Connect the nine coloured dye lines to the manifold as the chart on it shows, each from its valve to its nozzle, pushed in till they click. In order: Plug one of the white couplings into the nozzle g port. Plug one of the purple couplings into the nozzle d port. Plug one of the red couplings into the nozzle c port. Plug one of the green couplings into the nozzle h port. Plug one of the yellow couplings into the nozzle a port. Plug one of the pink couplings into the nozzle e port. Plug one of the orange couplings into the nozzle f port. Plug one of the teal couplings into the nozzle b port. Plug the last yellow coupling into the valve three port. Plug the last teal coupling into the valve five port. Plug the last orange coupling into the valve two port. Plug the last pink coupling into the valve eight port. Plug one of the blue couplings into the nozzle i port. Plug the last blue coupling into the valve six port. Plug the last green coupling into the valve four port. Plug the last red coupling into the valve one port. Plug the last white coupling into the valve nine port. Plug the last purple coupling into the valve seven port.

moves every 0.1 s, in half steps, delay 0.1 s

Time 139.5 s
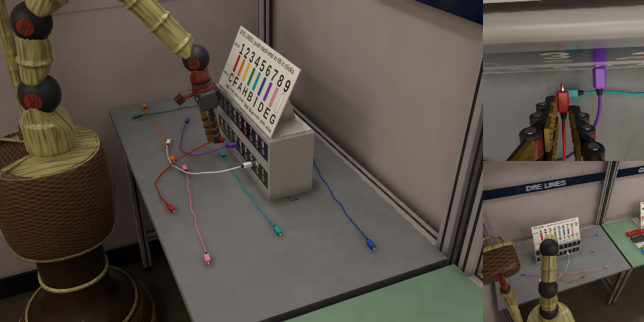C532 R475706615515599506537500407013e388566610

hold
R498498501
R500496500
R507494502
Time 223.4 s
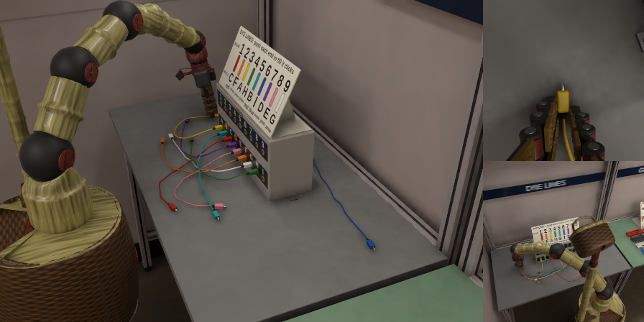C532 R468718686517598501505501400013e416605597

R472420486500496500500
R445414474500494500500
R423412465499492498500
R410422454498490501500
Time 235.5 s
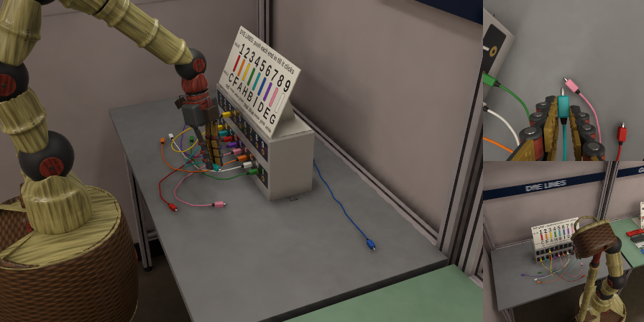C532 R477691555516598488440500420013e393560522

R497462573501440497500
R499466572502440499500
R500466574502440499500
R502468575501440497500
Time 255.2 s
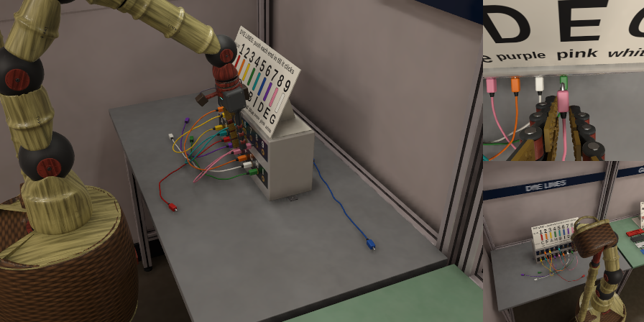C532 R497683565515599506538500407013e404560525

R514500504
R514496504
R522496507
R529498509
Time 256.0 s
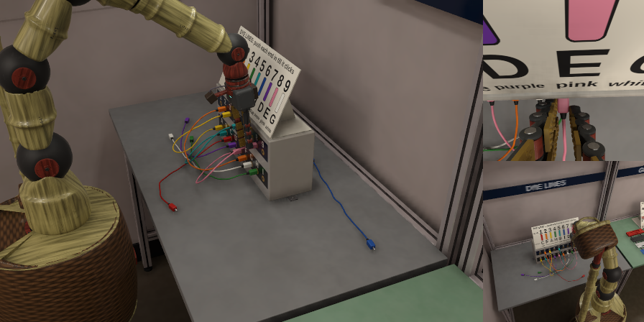C532 R502684566512599505538500407013e411562528

R497498497
hold
hold
R499496498501500497511
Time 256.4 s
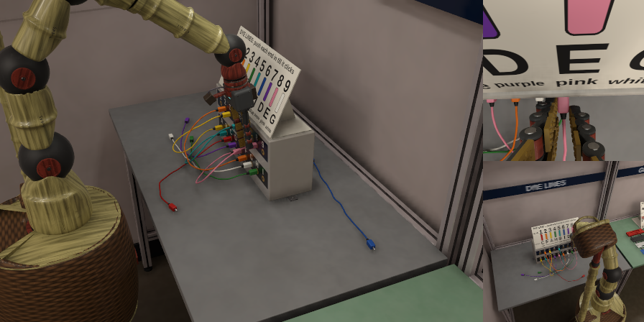C532 R502684566514599506538500407013e409562527

hold
hold
hold
hold
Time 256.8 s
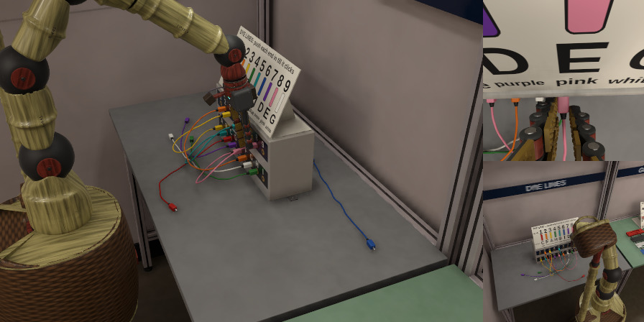C532 R501684566515599506538500407013e408562527

hold
hold
hold
R489484493
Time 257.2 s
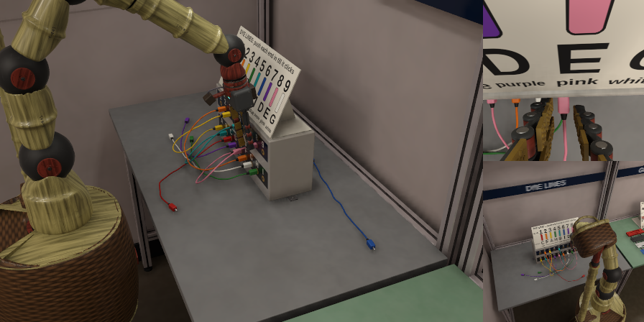C532 R502684566515599507538500407024e408561527

R477462489
R471452465500508500500
R475458433500522500500
R490478404500536500500
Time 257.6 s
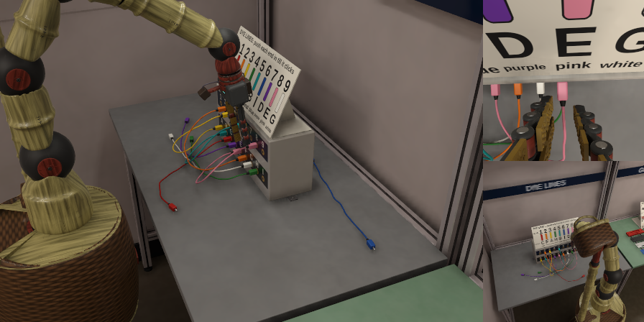C532 R498678563516599506536500407024e402559524

R506500388499544503500
R519520382499548503500
R526528383498550501500
R529530387498552501500
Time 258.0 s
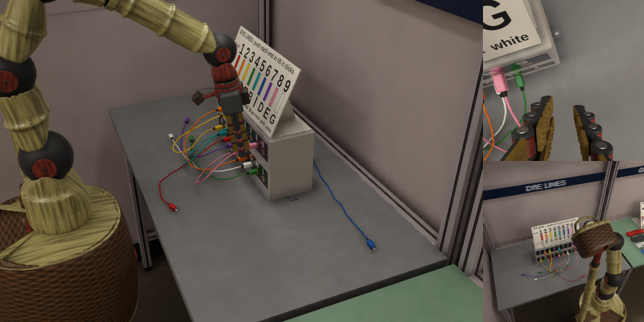C532 R498677541516599502507501400024e398558519

R536532388498554501500
R551534396496556499500
R567534405496558499500
R583534421496558499500
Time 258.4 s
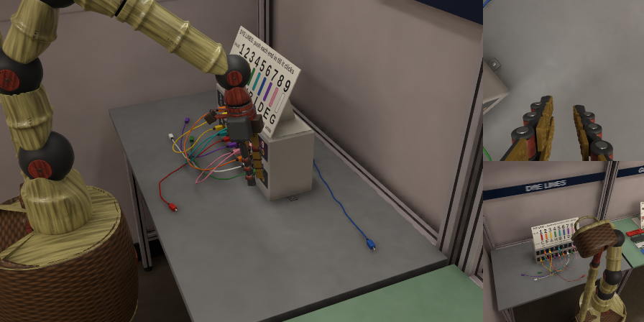C532 R506684518515599496468501405024e407561516

R597534437497558499500
R607532455497556499500
R614530469497554499500
R616528481497552499500
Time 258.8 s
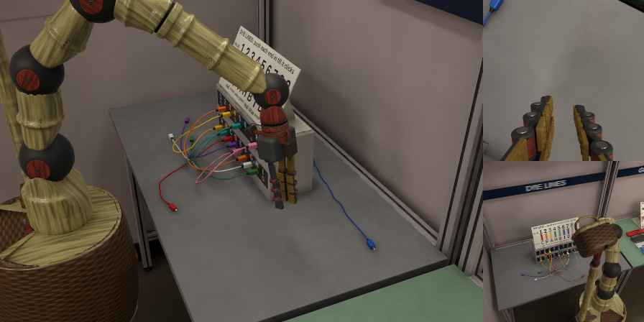C532 R526691504511599490432500426024e429569513

R618528487497550497500
R619528491497548497500
R619528495497546497500
R613532497497542497500
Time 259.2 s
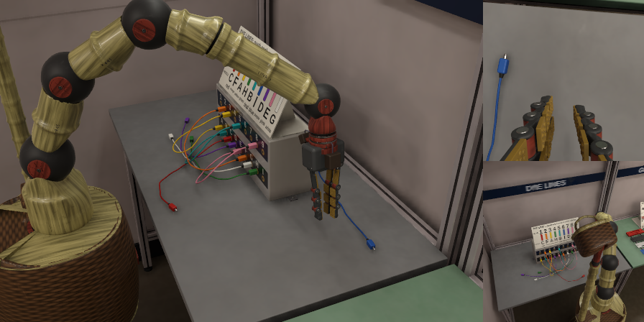C532 R552698501506599485410499456024e452584513

R604534500499538496500
R585536507499526496500
R561534513499512496500
R534526514
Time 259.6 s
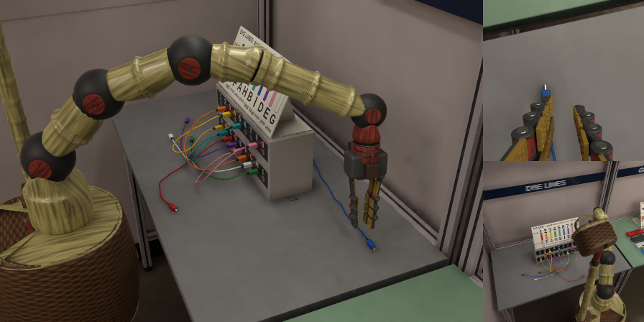C532 R574705500501599483402498481024e471605513

hold
hold
hold
hold
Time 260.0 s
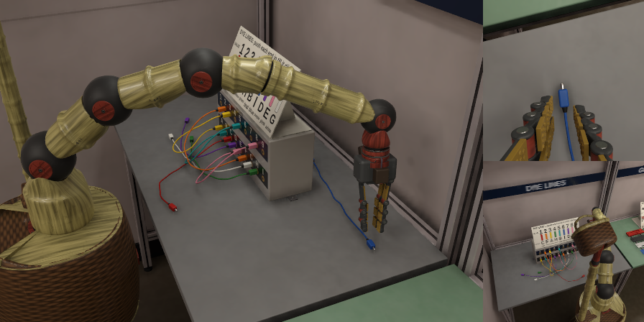C532 R578708502502598483401499483024e475610514

hold
R499498503
R498498505
hold
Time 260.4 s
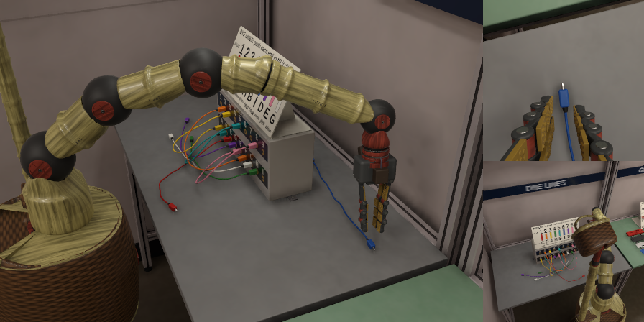C532 R579709502503598483402499483024e475611514

hold
hold
R494514502500496500500
R494530500500490500500
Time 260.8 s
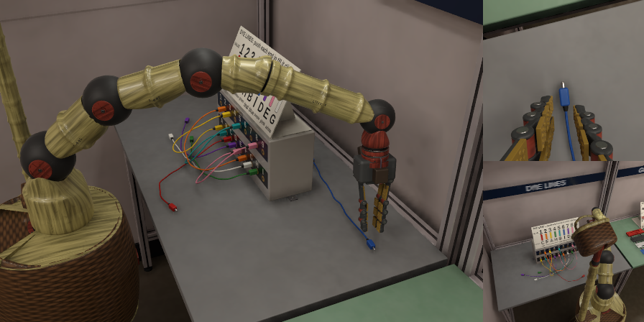C532 R579709502503598483402500483024e475611514

R492536501500490500500
R496528499501494497500
R496518501
R496510501500498500500
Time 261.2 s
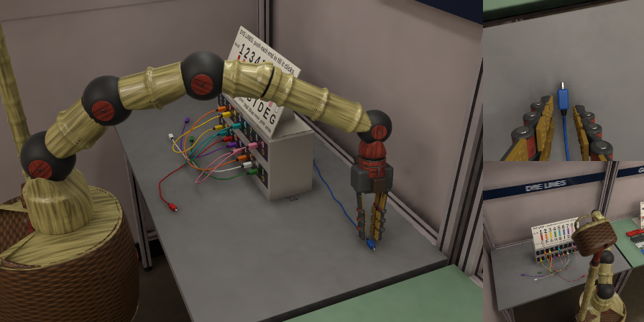C532 R578716502504599483403500477024e476612514

hold
hold
hold
hold
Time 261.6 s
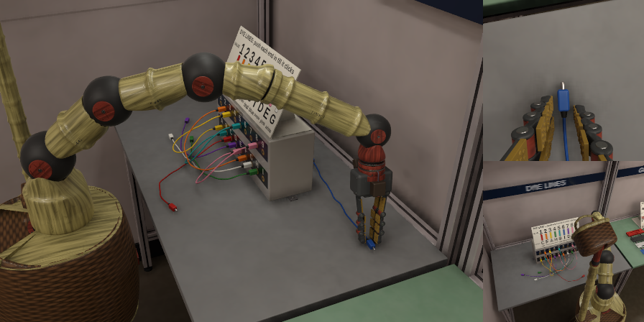C532 R578718503504599483403500476024e476613514

hold
hold
R496496499
hold
R496494499
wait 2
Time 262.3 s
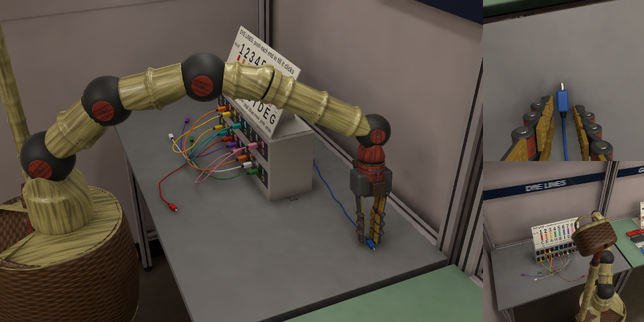C532 R578718502504599483403500476024e476613514

hold
R496496501500500500476
hold
hold
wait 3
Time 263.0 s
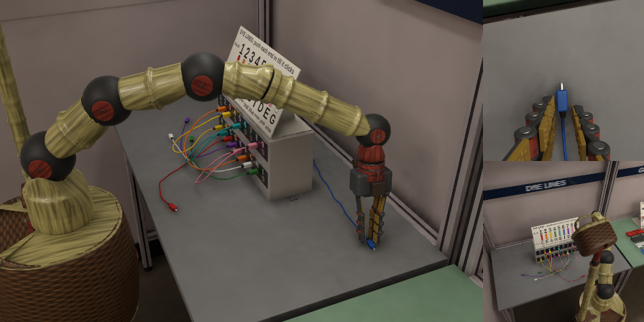C532 R578718502504599483403500476017e476613514

hold
hold
hold
hold
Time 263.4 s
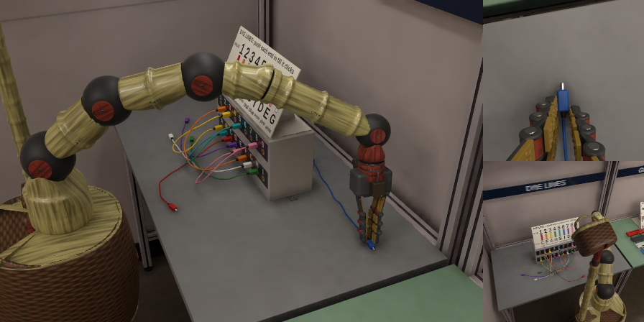C532 R578718502504599483403500476013e476613514

hold
hold
R491474499
R484446495
R477414487499494498500
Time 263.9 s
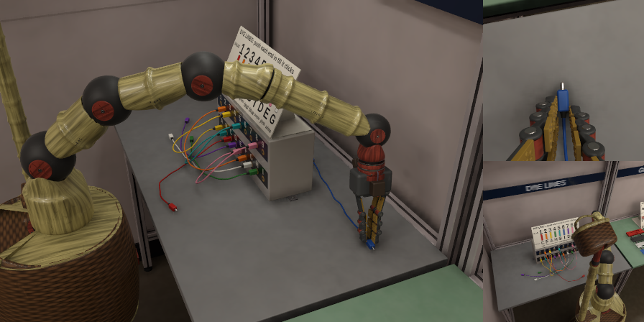C532 R577717502503599483403499476013e475612514

R473400477500488500500
R475388470500482500500
R476384466501478502500
R477382463501476502500
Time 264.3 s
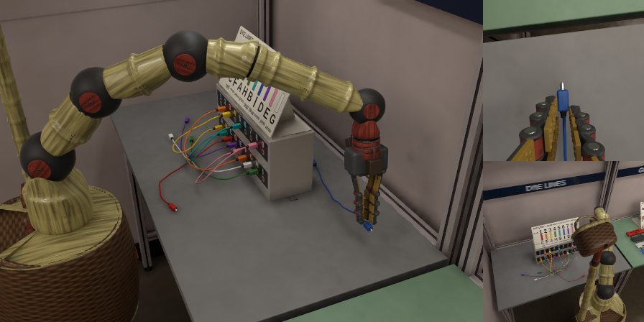C532 R572697498506598484405501468013e467598512

R474382462501476502500
R470382462500474500500
R463386460500472500500
R451392455500470500500
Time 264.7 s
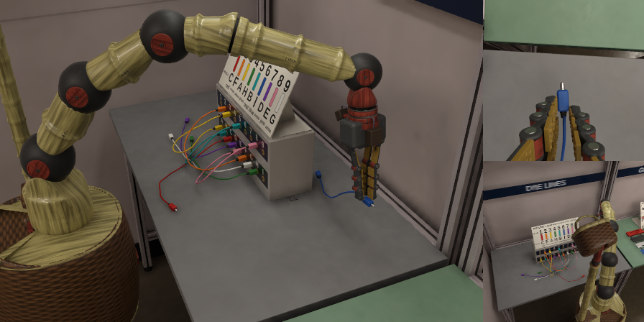C532 R567673490509599486413501451013e457586508

R438400454501470502500
R422414453499470503500
R412428452498470501500
R400444454500470500500
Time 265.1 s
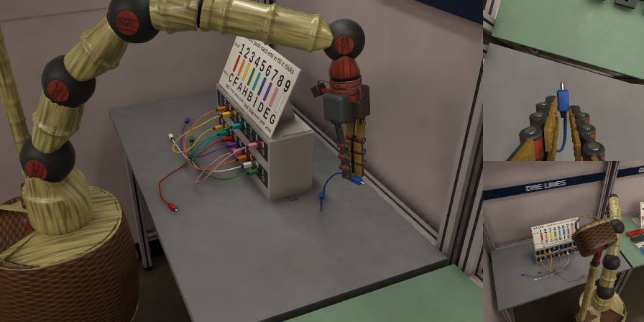C532 R555653480512599488425501433013e443574504

R392456455501472502500
R385472461499472503500
R383486472499470503500
R383502498501466502500
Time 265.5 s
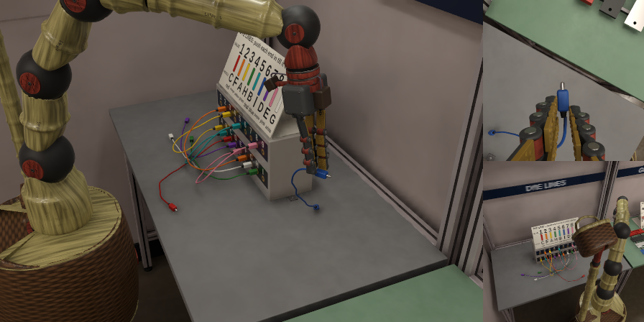C532 R533644470515598490442501419013e421563503

R388518524501462502500
R407536555499462503500
R432550580499464503500
R456560595501468504500
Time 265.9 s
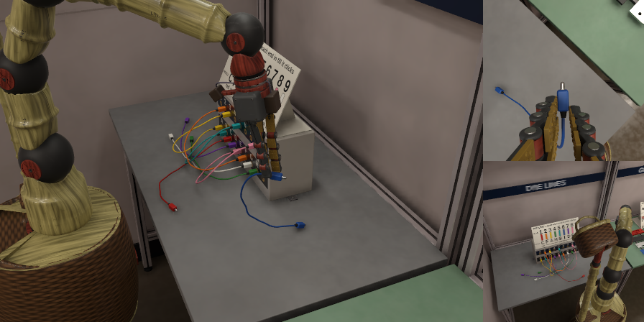C532 R510648474517598494465500406013e400557508

R468562600503470501500
R473562600503472501500
R475558601502474499500
R475560601502474499500
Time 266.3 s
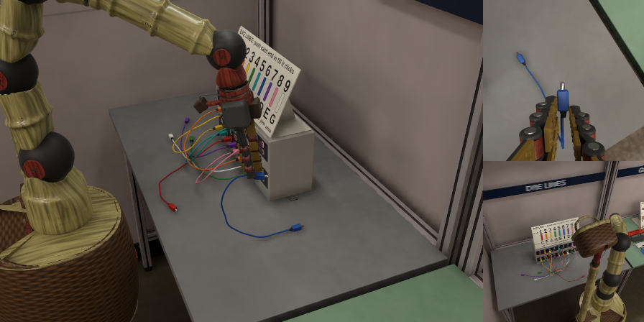C532 R503661495517599497487499401013e394557512

R477560601502474499500
R477562601503474501500
R478562603504474501500
R480562602504474499500
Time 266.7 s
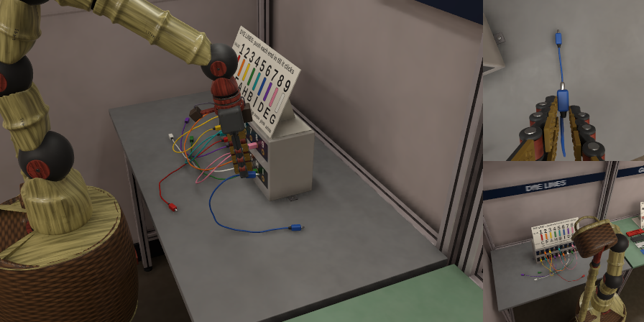C532 R498675516517599500507499400013e394558514

R481562599504474499500
R483564599502474499500
R488566595502476499500
R501566584504480501500
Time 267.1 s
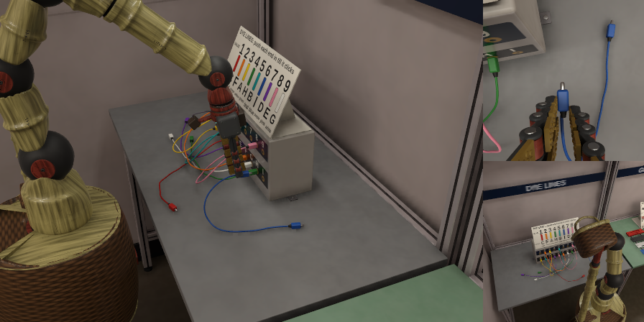C532 R494689538516599503526499403013e400560518

R515564569504486501500
R526552544502492499500
R529536522
R519518506
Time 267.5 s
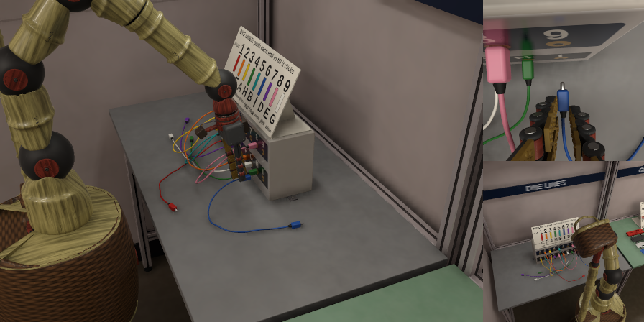C532 R497703553515599505537499407013e412565525

hold
hold
hold
hold
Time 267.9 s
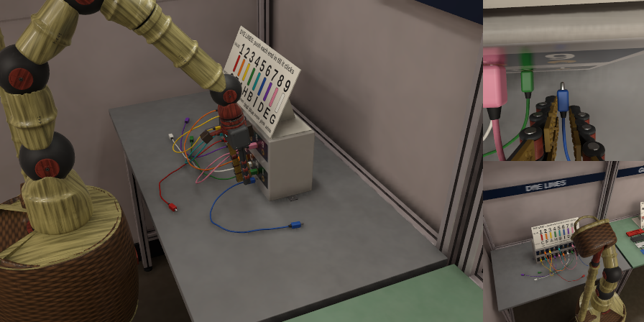C532 R499705554516599506537500407013e415567526

hold
R501498497
R502498495
hold
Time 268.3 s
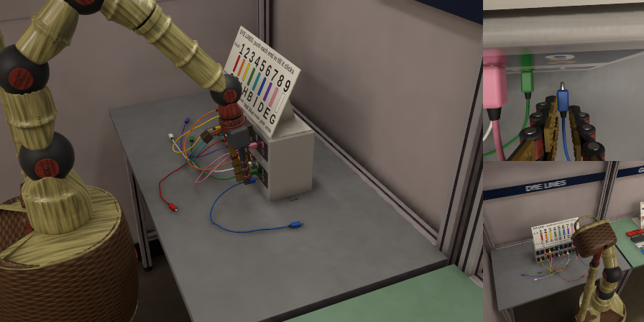C532 R499706554516599506537500407013e415567526

hold
R499496498
hold
R502496499502500499500
R509496501502498499500
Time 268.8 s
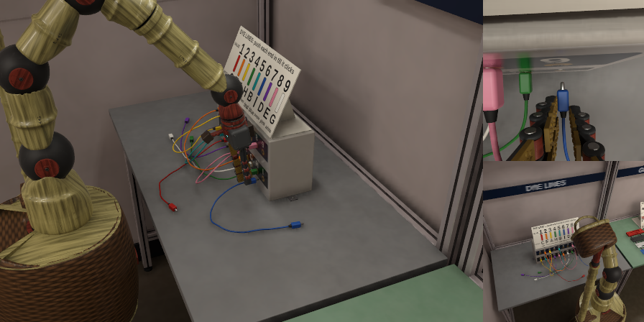C532 R500706554516599506537500407013e415567526

R514498504502498499500
R516500505
R515502506
R514500504
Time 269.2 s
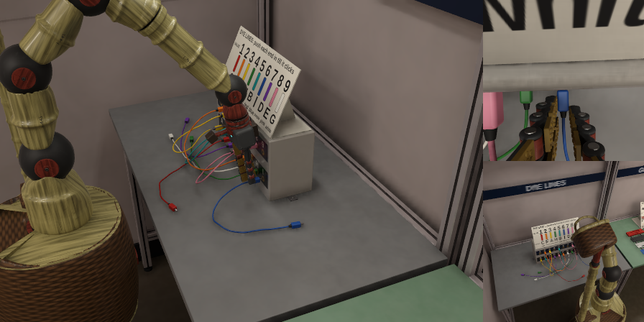C532 R503706555516599507537501407013e417568526

R516496505
R524496509
R529498509
R529498511
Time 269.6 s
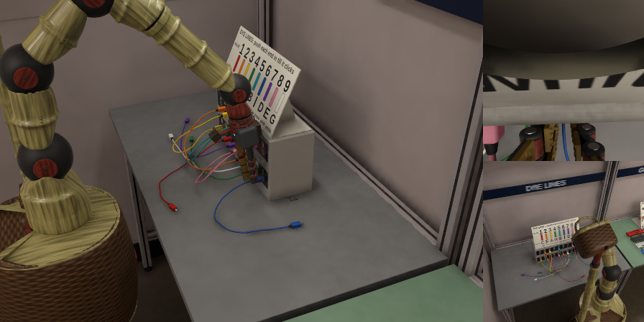C532 R505706556514599507538501407013e420569527

R519498506
R507498502
R499496498
R497496497
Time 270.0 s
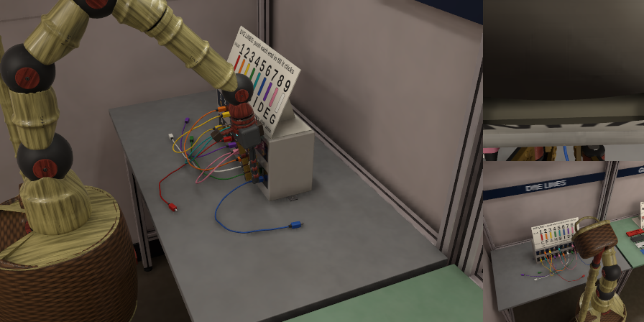C532 R506706556514599507538501407013e422569528

hold
R499496498501500497500
hold
hold
R499496498501500497511
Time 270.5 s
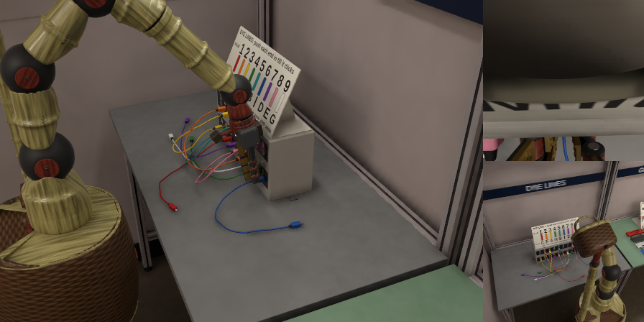C532 R505706556515599507538501407013e420569527

hold
hold
hold
hold
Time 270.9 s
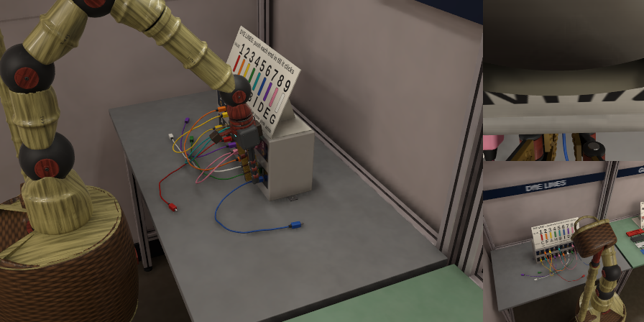C532 R506706556516598508538501407015e420568527

hold
hold
hold
R492488496
R480468490
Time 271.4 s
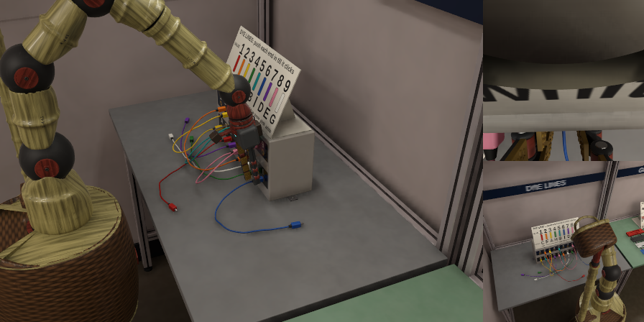C532 R506706556517598508538501407024e419568527

R471450476
R471440451500502500500
R479442425
R495454405501504502500
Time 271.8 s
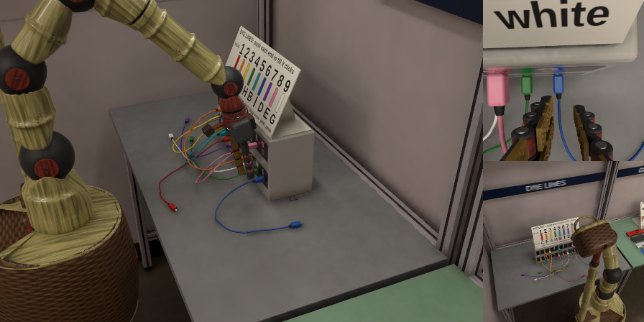C532 R500697551517598508537501407024e410564523

R509470391499506503500
R517482384499506503500
R530490388498506501500
R547500397498506501500
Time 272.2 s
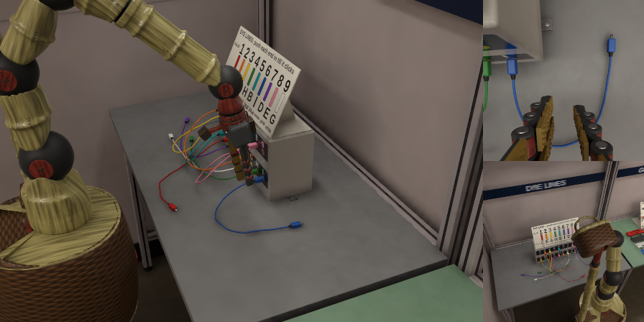C532 R501690529516598508535502406024e405562516

R566516422498508501500
R586534468498508501500
R591548507497506499500
R583554527497504499500
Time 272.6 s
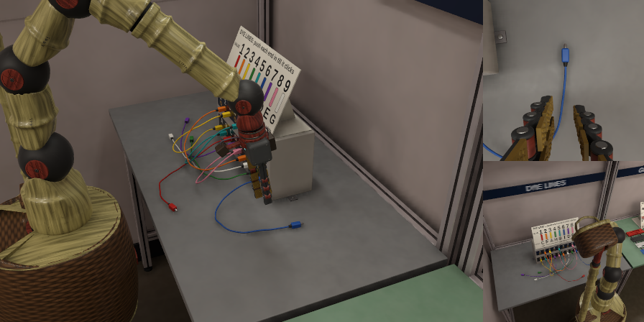C532 R515694513516599507530502405024e418566512

R563554525497504499500
R536550517
R513540508
R501520504
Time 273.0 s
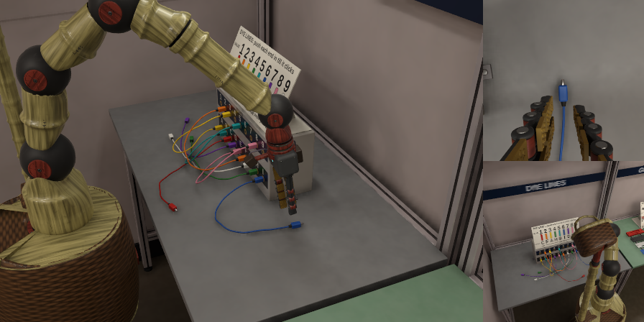C532 R529705518515599505527501404024e434574514

hold
hold
R498498501
hold
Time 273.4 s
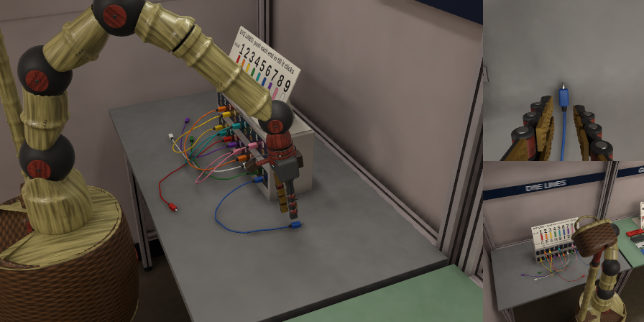C532 R529708518516599505527501404024e435575514

hold
R496498501
hold
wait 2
R498514501499500498500
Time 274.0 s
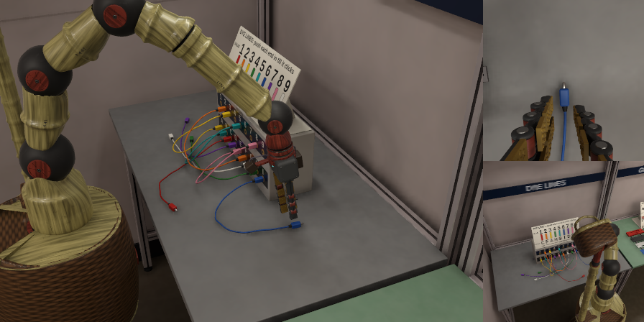C532 R529708518516599505527501404024e435575514

R497532499
R496540499
R497530499
R497520499
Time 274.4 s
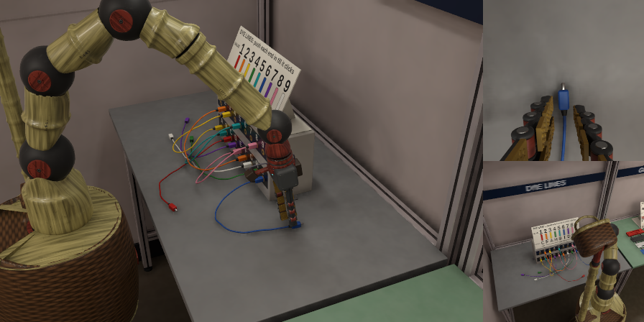C532 R529715518516599505527500404024e438578514

R497512499
R496506501
R496500501
hold
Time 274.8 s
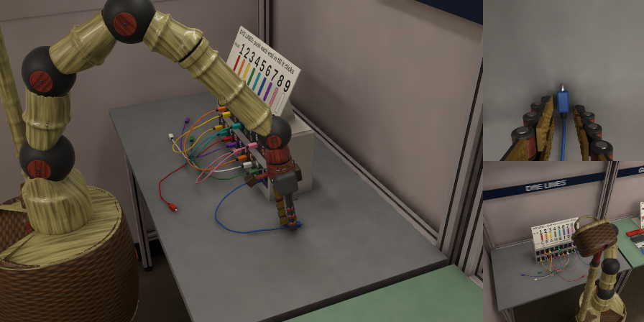C532 R529718518517598505527500404024e440579514

hold
hold
R498496501499500498476
hold
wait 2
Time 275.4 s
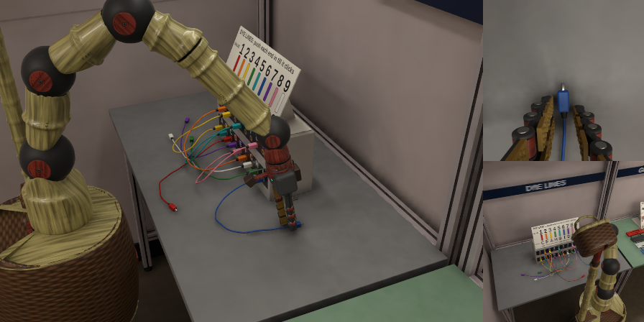C532 R529718518517598505527500404021e440579514

hold
hold
hold
hold
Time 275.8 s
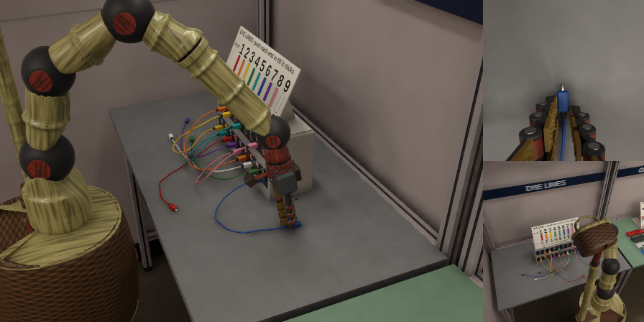C532 R529718518517598505527500404013e440579514

hold
hold
R498474501
R495448498
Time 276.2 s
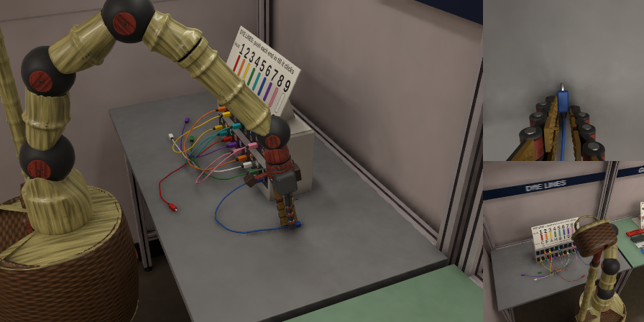C532 R529718518517598505527500404013e440579514

R478424491
R454416484
R433414476501498502500
R418420475
